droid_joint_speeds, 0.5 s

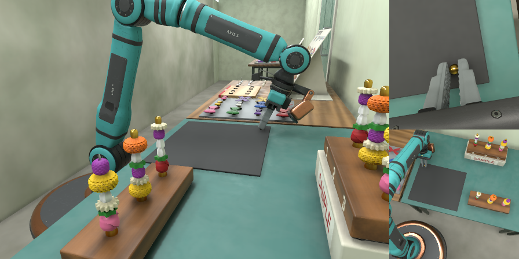R joints 10 13 100 -1 88 -1, 669 -112 23, -37 6 -93, 16 99 0, 12. Camera 583 -982 301, -15 93 -32, 99 15 -4

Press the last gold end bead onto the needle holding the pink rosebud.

[0.04, -0.05, -0.10, -0.01, 0.15, -0.04, 0.94]
